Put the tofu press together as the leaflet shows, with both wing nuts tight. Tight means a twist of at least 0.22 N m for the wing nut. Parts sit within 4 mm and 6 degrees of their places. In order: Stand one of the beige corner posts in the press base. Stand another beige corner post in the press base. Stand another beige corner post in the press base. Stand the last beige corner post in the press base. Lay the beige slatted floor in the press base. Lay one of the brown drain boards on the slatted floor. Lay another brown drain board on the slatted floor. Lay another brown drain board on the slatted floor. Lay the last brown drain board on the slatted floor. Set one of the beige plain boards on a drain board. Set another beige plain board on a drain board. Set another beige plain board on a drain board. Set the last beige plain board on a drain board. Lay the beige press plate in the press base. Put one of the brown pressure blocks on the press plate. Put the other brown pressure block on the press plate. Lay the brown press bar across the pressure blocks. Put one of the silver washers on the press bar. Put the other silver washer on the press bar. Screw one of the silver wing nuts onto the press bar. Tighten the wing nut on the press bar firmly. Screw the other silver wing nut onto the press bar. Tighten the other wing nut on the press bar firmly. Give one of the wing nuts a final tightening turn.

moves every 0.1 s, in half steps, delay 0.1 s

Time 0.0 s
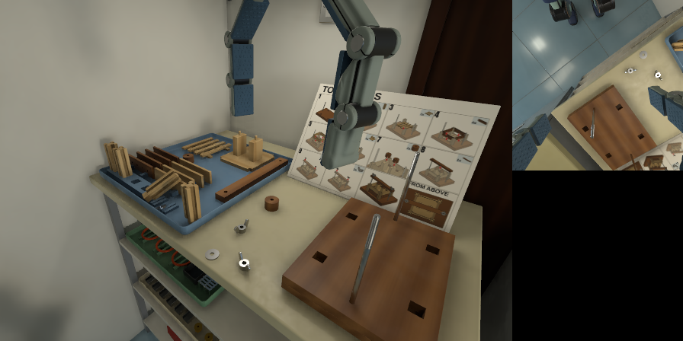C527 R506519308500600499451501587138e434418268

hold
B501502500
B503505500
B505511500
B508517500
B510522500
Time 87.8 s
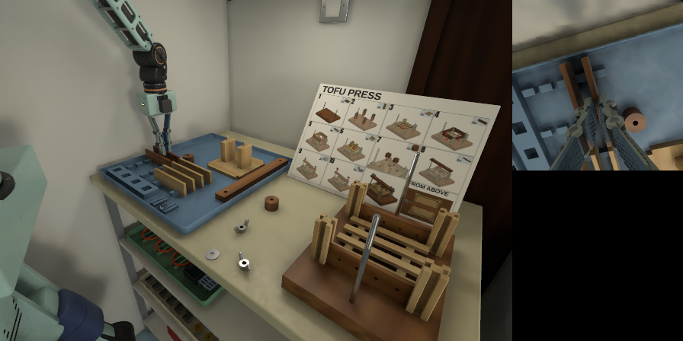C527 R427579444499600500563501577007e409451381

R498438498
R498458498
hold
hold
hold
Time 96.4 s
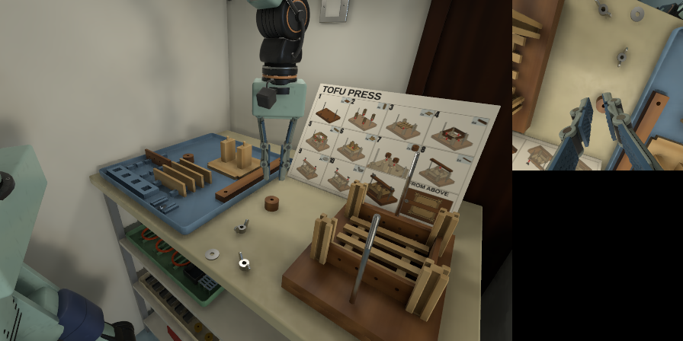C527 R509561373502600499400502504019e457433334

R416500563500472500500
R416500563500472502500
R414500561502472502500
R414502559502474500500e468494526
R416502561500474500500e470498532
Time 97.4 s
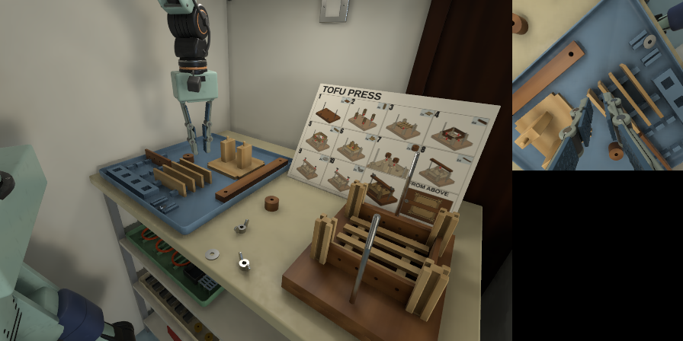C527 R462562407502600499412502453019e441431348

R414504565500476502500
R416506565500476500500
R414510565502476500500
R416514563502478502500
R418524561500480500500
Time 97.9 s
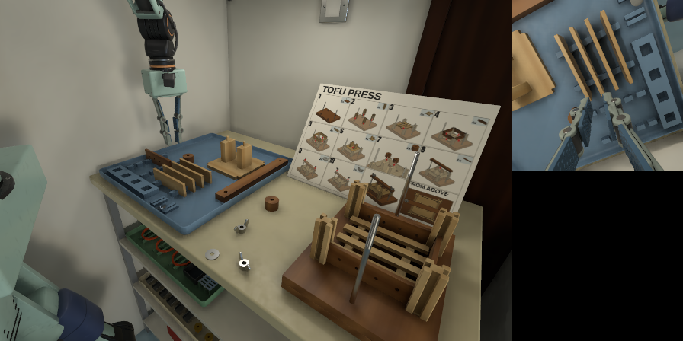C527 R438563425502600500426501433019e435435360

R423534558500480500500
R444542541502486500500
R471544520502492500500
R492530508
R500514502
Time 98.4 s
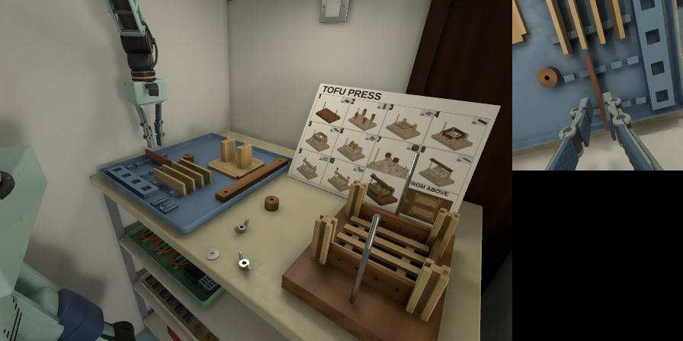C527 R421573438502600500437501423019e430445373

hold
hold
hold
hold
R500508498
R500518498
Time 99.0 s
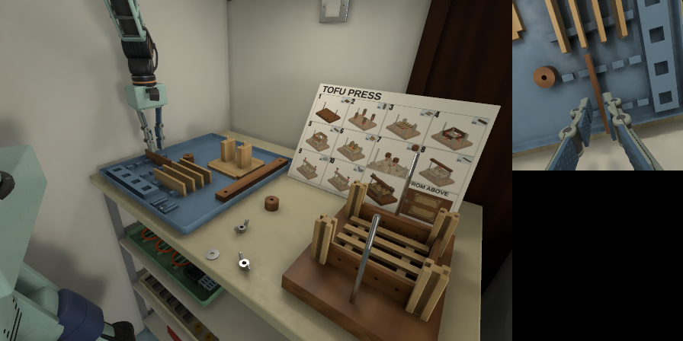C527 R421575438502600500437501423019e430446374

R500524498
R498524500
R498520500
R500516500
R502508500502500500500
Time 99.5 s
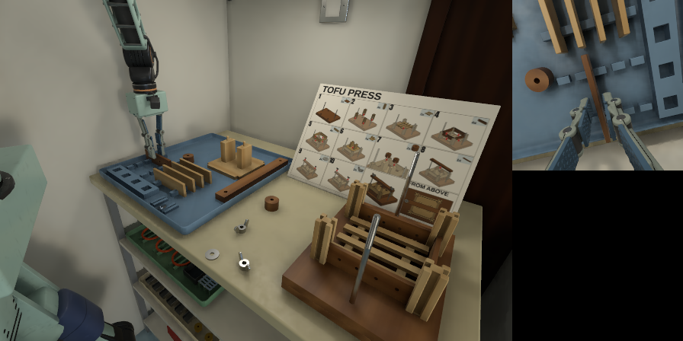C527 R421580438501600500437501423019e430449376

hold
hold
R500500500500500500481
hold
hold
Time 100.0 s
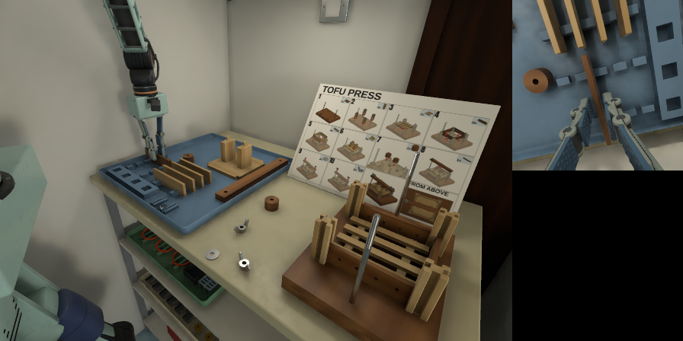C527 R421581438501600501437502423017e431449376

hold
hold
hold
R500498500
R500484500
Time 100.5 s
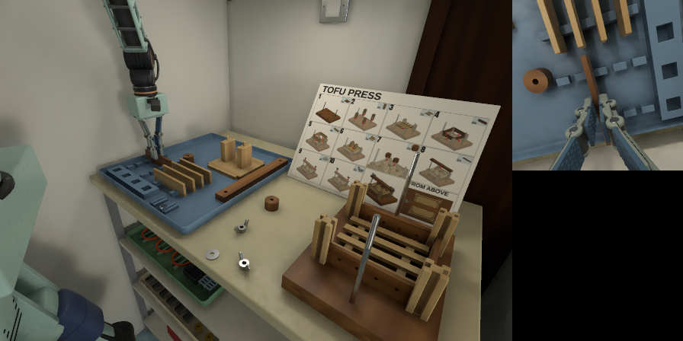C527 R421581438501600501437502423007e431449376

R500468500
R502448498
R502438500
R500458500
hold
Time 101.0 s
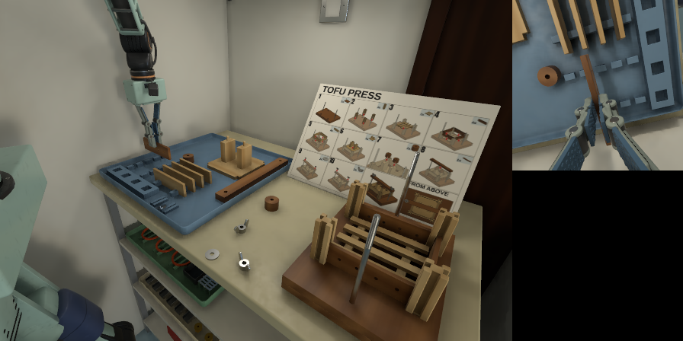C527 R421570438501600502437502423007e430444371

hold
hold
R513474491500504500500
R529452480500510500500
R552450463500518502500
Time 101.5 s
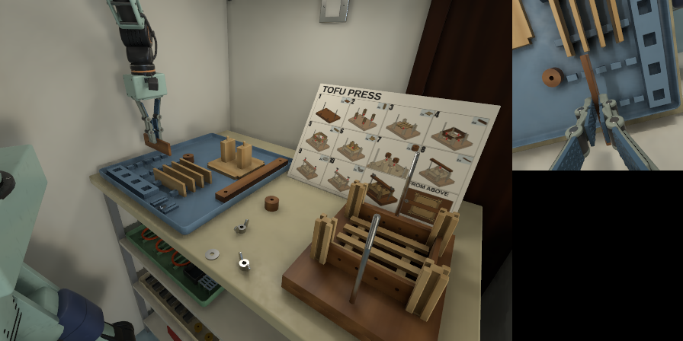C527 R423566436502600501435502424007e430442369

R571462450500524502500
R584472441498528500500
R588478435498530500500
R588484437498532500500
R588486437498532500500
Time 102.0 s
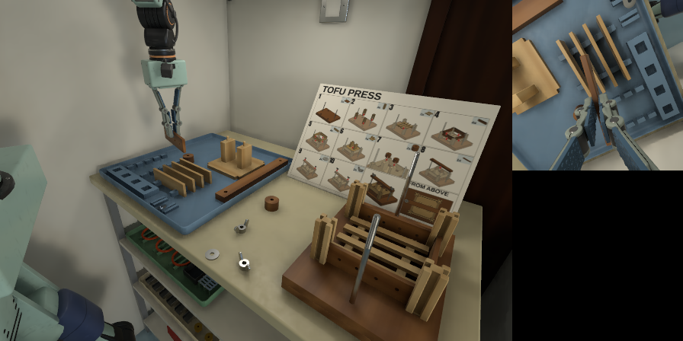C527 R444557421501600501418502442007e435432355

R584486439500532500500
R584488437500534498500
R586490437498534498500
R588490437498536500500
R590490437500536500500
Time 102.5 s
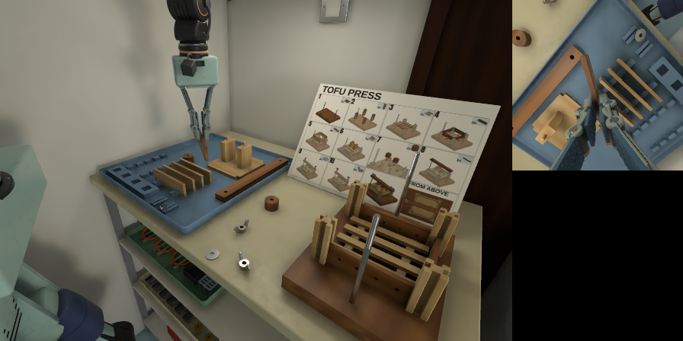C527 R468553404502600501404502472007e439427343

R588490437500536498500
R586490435498536498500
R584490435498536500500
R584490435500534500500
R586490437500534498500
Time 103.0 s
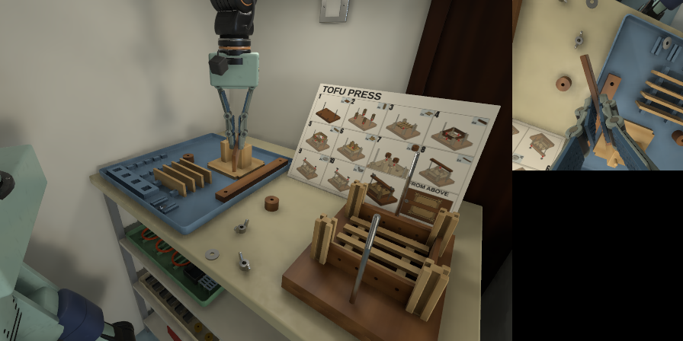C527 R492550386501600500400501506007e444426336

R586490439498534498500
R584490439498534500500
R584490439500534498500
R584490437500532498500
R586492437500530498500
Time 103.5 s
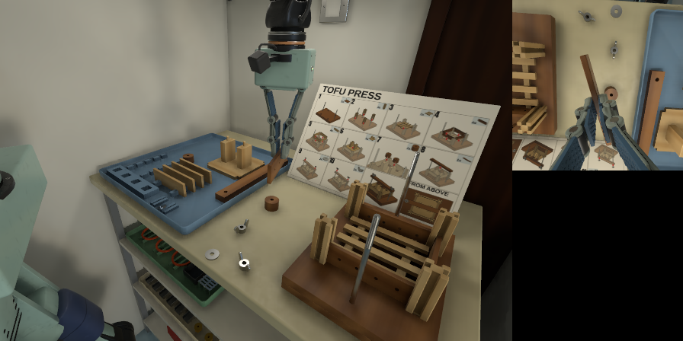C527 R516548369502600499408502538007e452429331

R588496437500530498500
R590500437500530498500
R588504437500526500500
R567516452500520500500
R542526472498512498500
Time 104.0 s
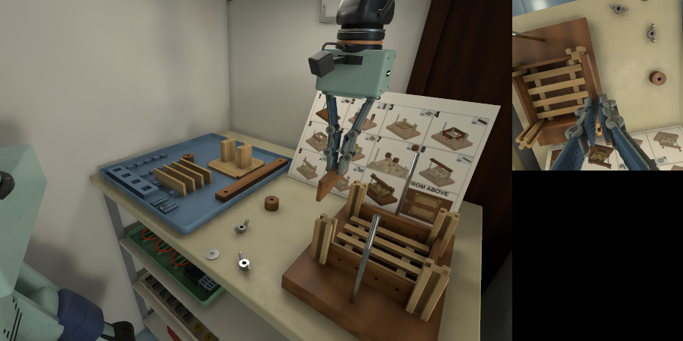C527 R540548352501600499421501561007e464436328

R517522489e512512509
R502510498e502504508
R498502502e498500504
Re500500502
hold
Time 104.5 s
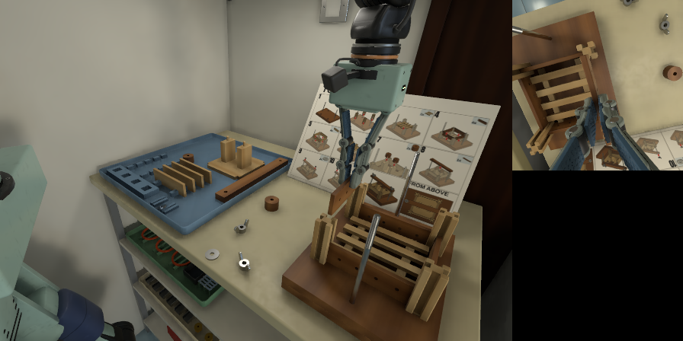C527 R543551350502600498423503564007e468440329

hold
R502506502502502502500
R504510504504502504500
R504510504
R500508502
R498510502
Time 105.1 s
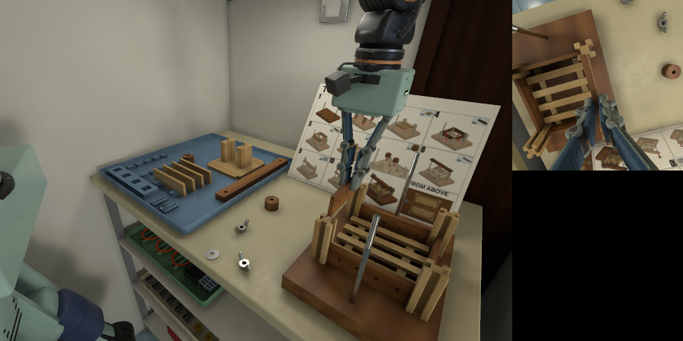C527 R544553350500600500424500565007e470441328

R500514500
R502530500
R502548500
R500562498
R502564498
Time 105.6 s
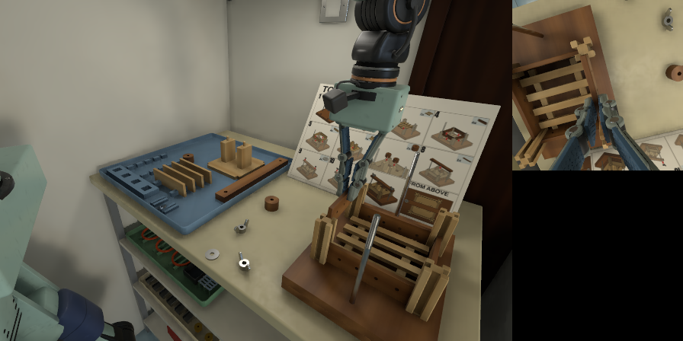C527 R544560350500600499424500565007e473444329

R500558500
R500548500
R500530500
R500514498
R500504498
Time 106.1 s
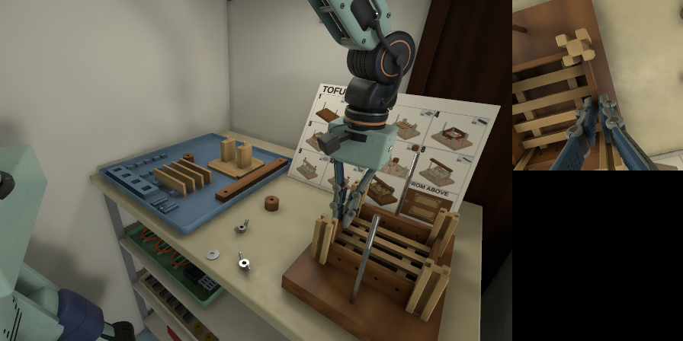C527 R544574350500600500424500565007e478450331

R500504498
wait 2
R500504498498500500514
R500504498498500500513
R500504498500500500500
hold
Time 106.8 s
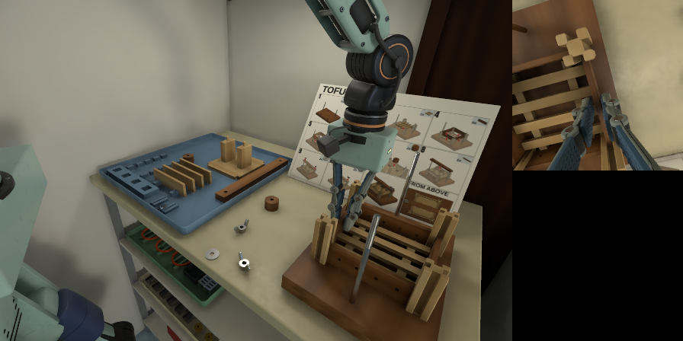C527 R544575350500600499424501564019e478451331

hold
hold
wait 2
R496472502
R488444505500502500503
R459438520500514500503
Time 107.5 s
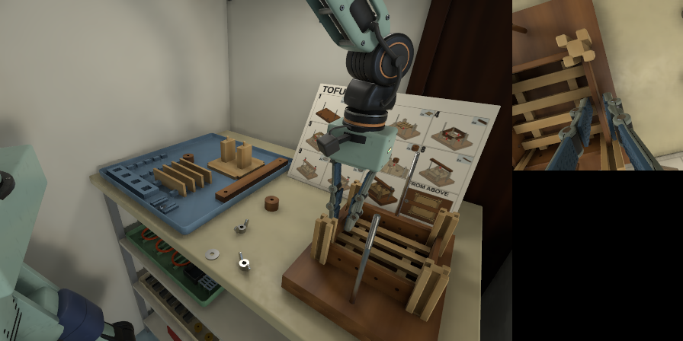C527 R544573350500600499424501564020e477449331

R432452536500526500503
R417468543500532500496
R413482545500536502500
R413494543500538502500
R415500543500538502500
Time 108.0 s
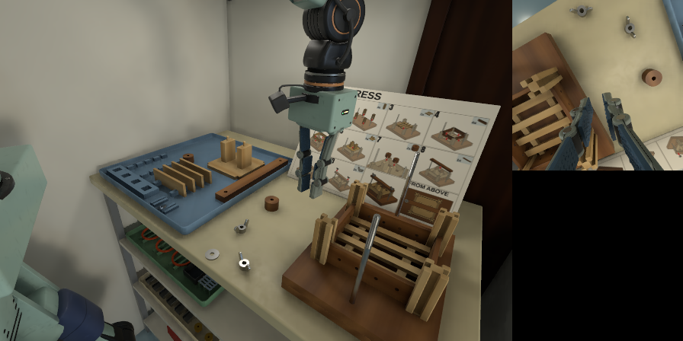C527 R526561359501600499441501581019e462436335

R419502543500536502500
R422504542498536502500
R422504540500536502500
R424502540500536500500
R424498540500536500500
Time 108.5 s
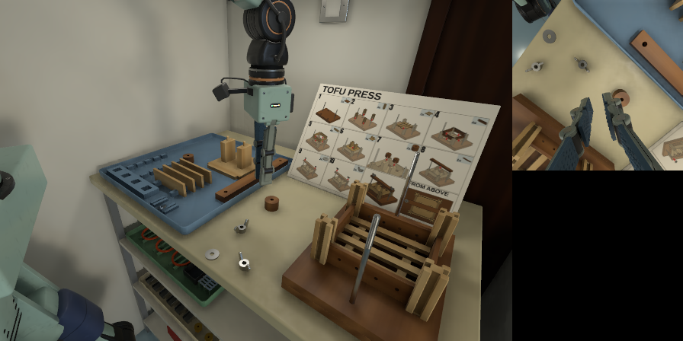C527 R503562371500600499473501596019e448430341

R424498540500536502500
R424500540500536502500
R426502540500536500500
R424500540500536500500
R424500540500536502500
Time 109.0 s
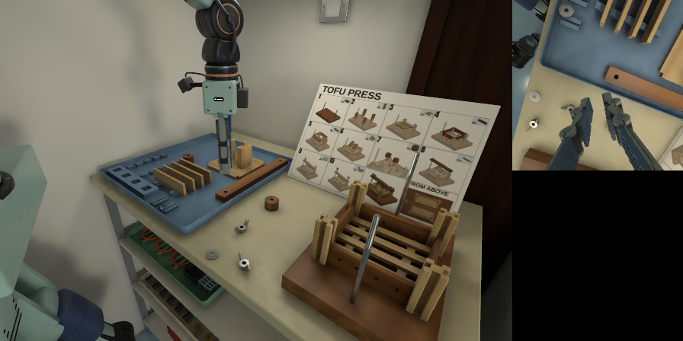C527 R483562382500600499508501600019e435427345

R424504540500536502500
R419506543500536500500
R416508541500538500500
R414514539502536502500
R414526541502536502500
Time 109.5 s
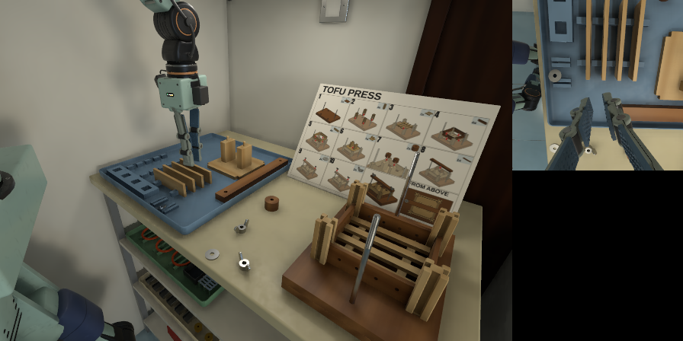C527 R460563393500600499542501591019e423426350

R420536539500534500500
R444544529500522500500
R471546516500512502500
R490530507502506502500
R498512504
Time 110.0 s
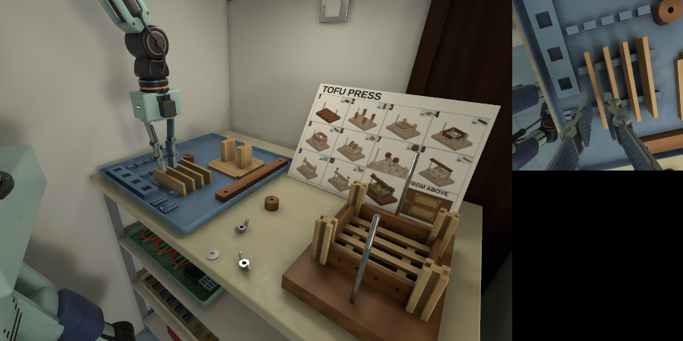C527 R443573401499600499563502578019e415431360

R498502500
hold
hold
R500508502
R500516502
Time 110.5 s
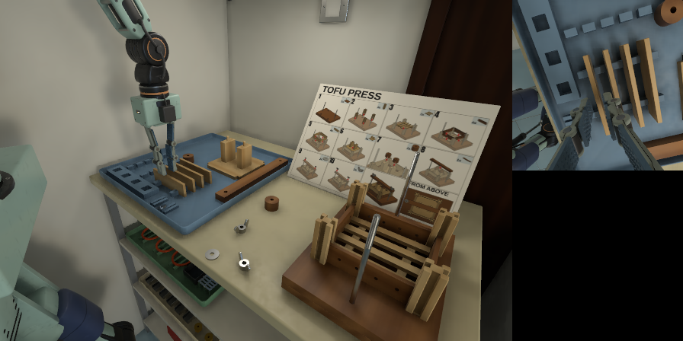C527 R442575402499600500564501577019e416432361

R500520502
R498522500
R498520500
R500516500
R500510500
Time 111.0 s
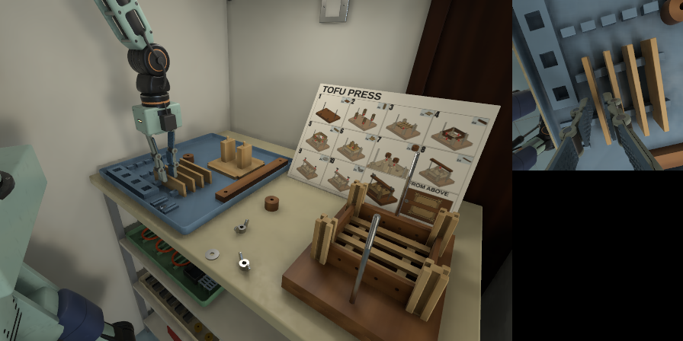C527 R442581402499600500563501577019e417435365

hold
hold
R500498500500500500481
hold
R500500500
hold
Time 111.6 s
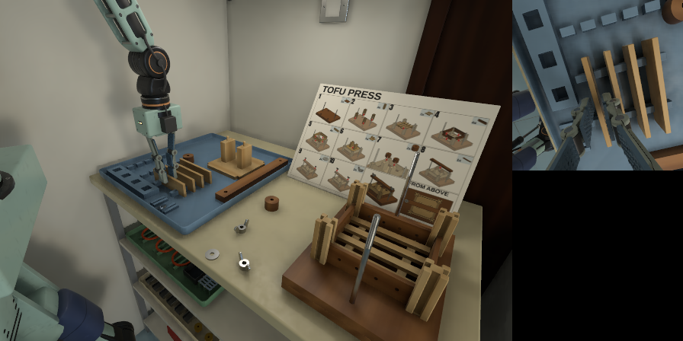C527 R442581402499600500564501577012e418435365

hold
hold
R500498500
R500484500
R500464500
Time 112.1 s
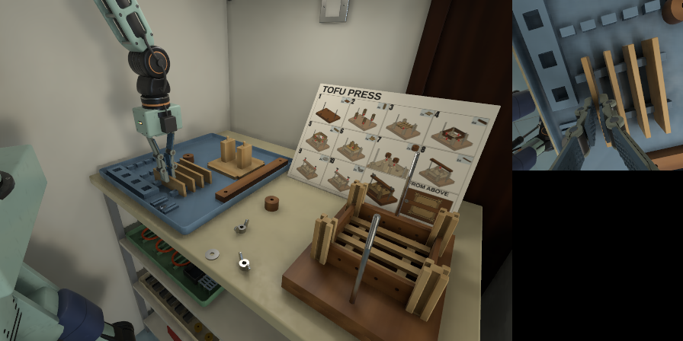C527 R442581402499600500564501577007e418435365

R500444498
R502438498
R502460500
R500486502
R500500502
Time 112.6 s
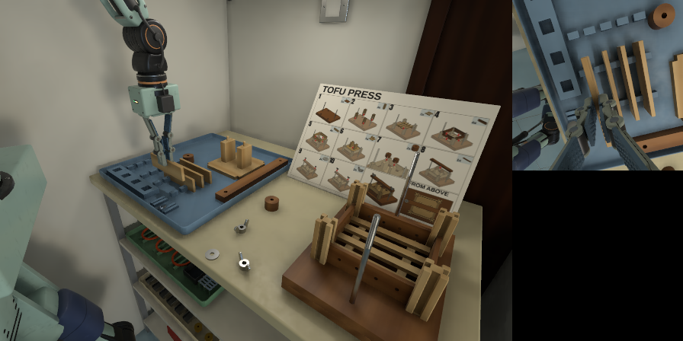C527 R442569402499600500564501577007e415429357

hold
R502496498
R511478491
R523456479
R546452463
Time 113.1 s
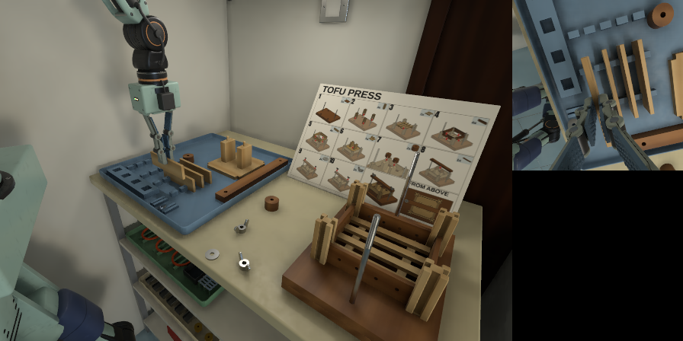C527 R443567401499600500563501577007e414428355

R567460450
R577470442
R580478438498500500500
R582484441
R586486441
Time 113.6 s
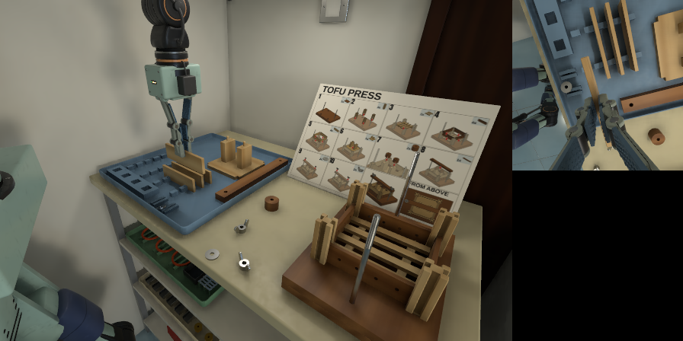C527 R461556388498600500563501577007e420422343

R584490441
R582492439
R580492436e526504497
R578492436
R580490436
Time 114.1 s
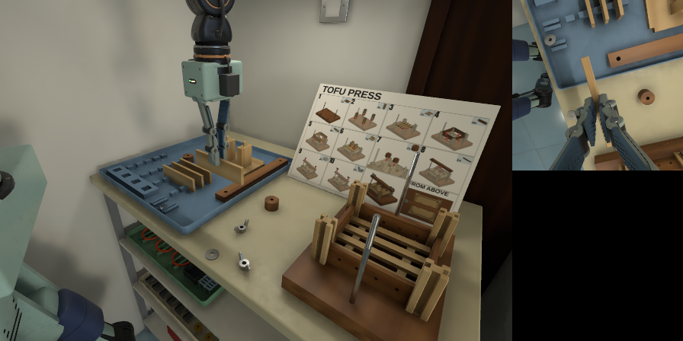C527 R484553371498600500563501577007e429422340

R582488435
R582488437
R582488437
R584486439
R584486439
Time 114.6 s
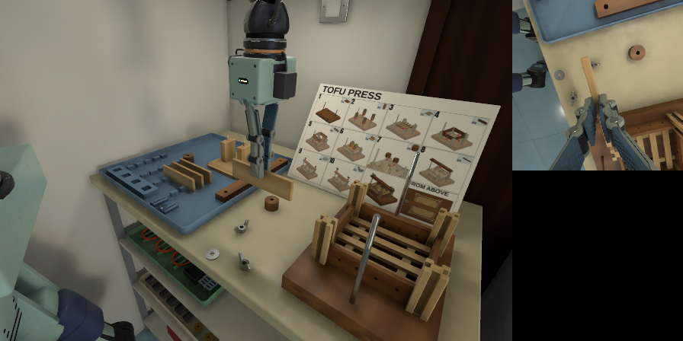C527 R506550353498600500563501577007e440425338

R580488438498502500500
R580492440
R580494440
R580494440
R582498439
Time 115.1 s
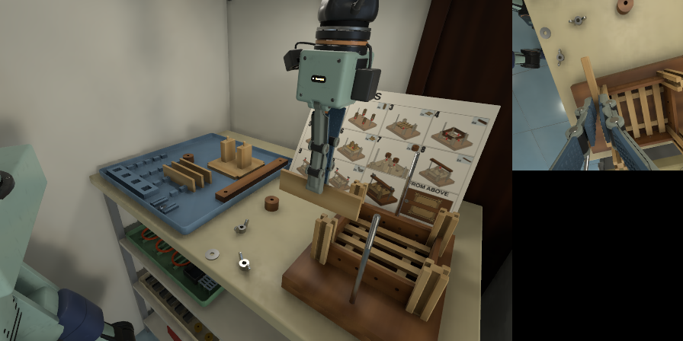C527 R529547336497600499564502577007e454432336

R580506440
R561518453
R536524472
R517520489
R506510498
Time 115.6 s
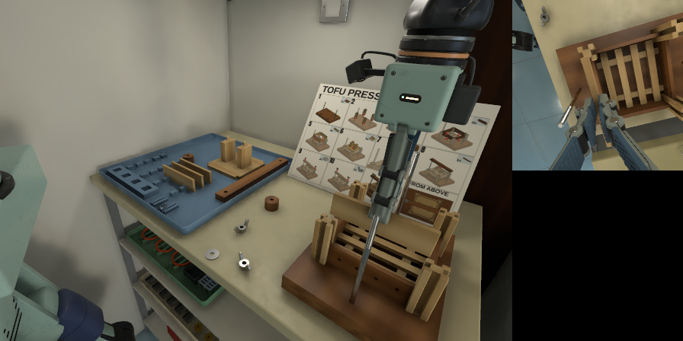C527 R547550322497600499564502577007e469441332

R500504500
hold
hold
R498504502
R496510502502500498500
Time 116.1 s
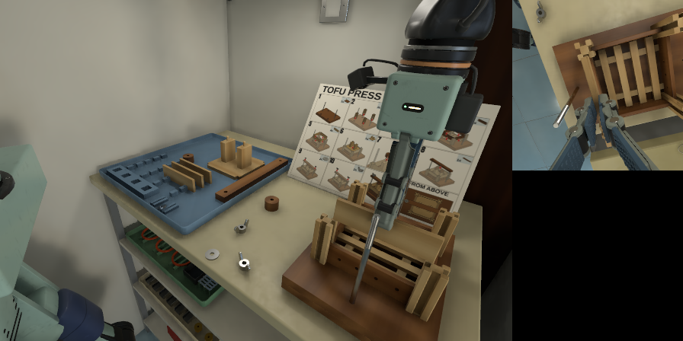C527 R547552322498600499564502577007e470442332

R496512502
R498508500
R500510500
R500514500
R500524498
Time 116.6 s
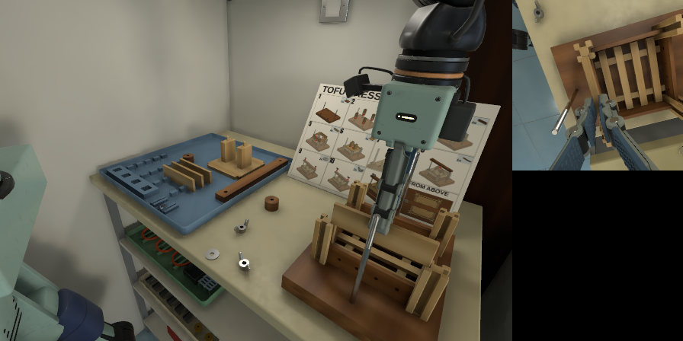C527 R547554322499600500564501577007e470442332

R500536498
R502540498
R502536500
R500522502
R498512502
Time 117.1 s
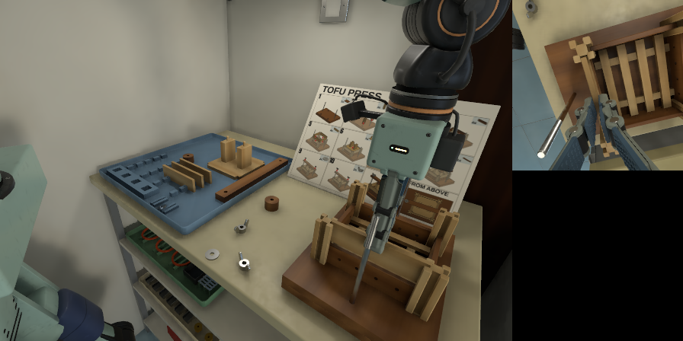C527 R547563322499600500564501577007e473446332

hold
R500502500
hold
hold
R500502500500500500514
R500502500500500500513
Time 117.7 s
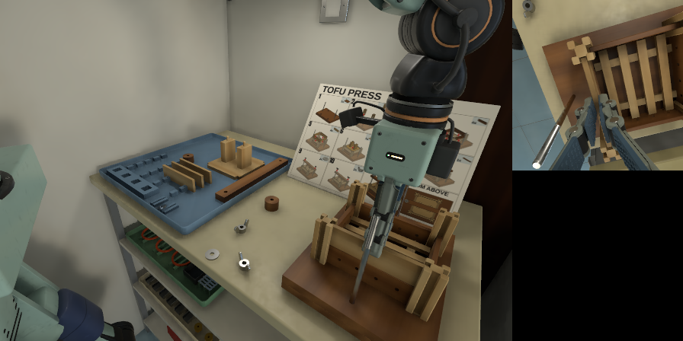C527 R547565322499600500564501577007e474446332

hold
hold
hold
hold
R496472504
R487448511
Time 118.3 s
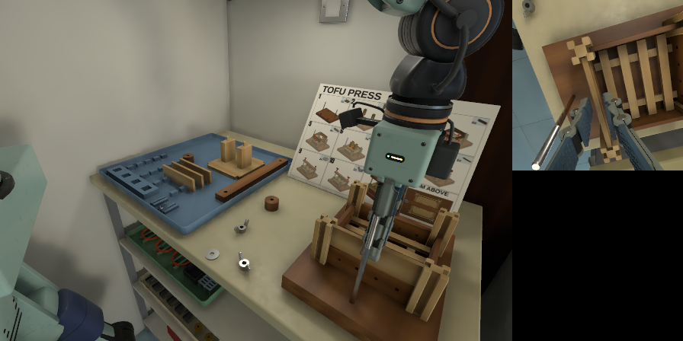C527 R547564322499600500564501577020e474446332

R462448536500500500503
R437464558498500500503
R424480566498500500503
R418492567500500502496
R418502569e442474525
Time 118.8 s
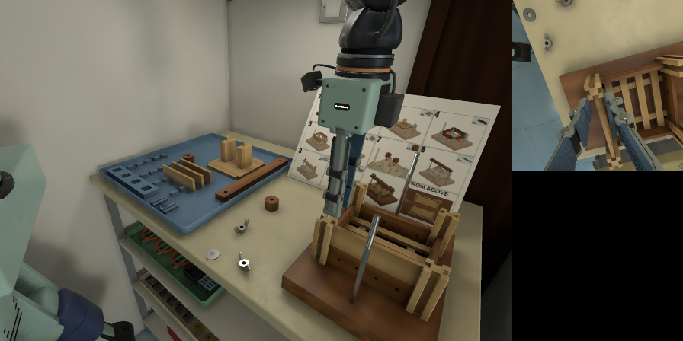C527 R532554335500600499564500577023e460436336

R418506571e444478525
R420506572
R424508570
R422510570
R418510571
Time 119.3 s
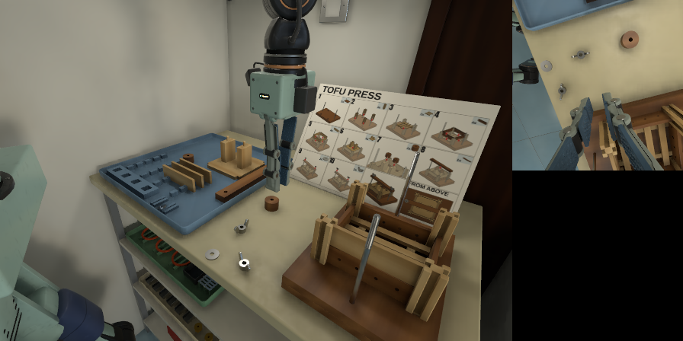C527 R510556355499600499564501577019e445429342

R416510567
R418510565
R420510568
R422510568
R420510568
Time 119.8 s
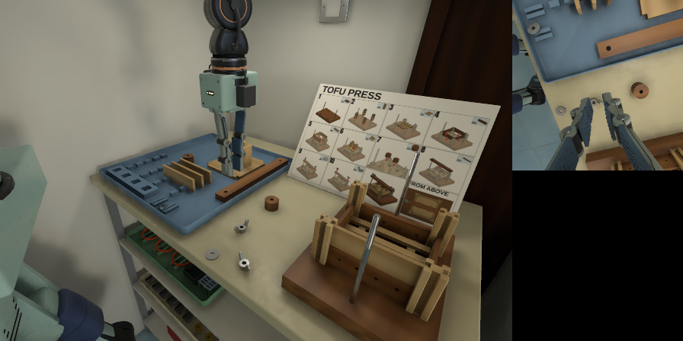C527 R487558374499600499564501577019e433426346

R418508569
R418508571
R420512572
R420516570
R422522568
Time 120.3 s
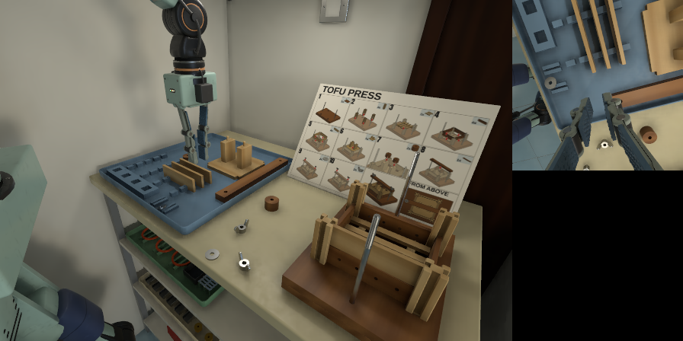C527 R465561393499600499564501577019e422427351

R424532566502498500500
R430542560
R450546541
R475544519
R492530508
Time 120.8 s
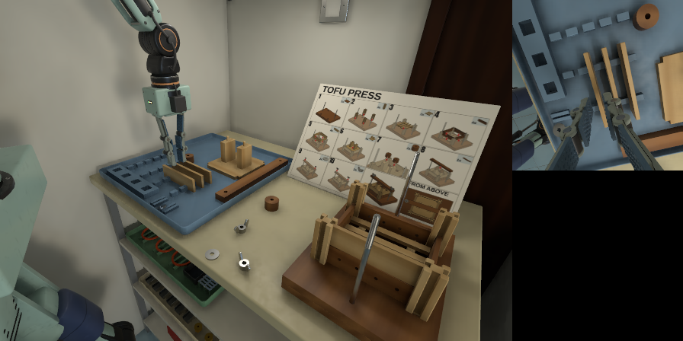C527 R447572408499600499563501577019e415433362

R500514502
R500504500
hold
hold
R500508500
R500518500
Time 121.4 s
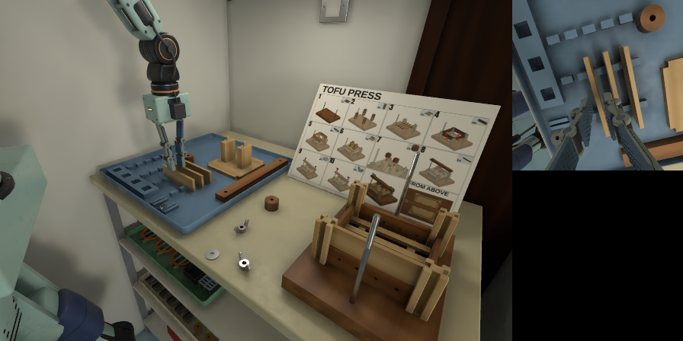C527 R447575408499600500563501577019e415435365

R500522500
R500522498
R500518500
R500516500
hold
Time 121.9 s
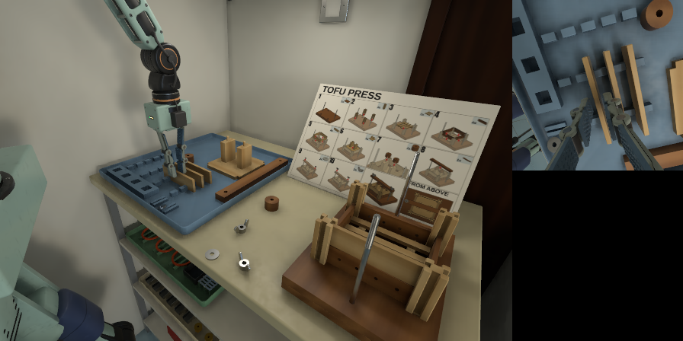C527 R447580408499600500563501577019e417438368

hold
hold
R500500500500500500481
hold
hold
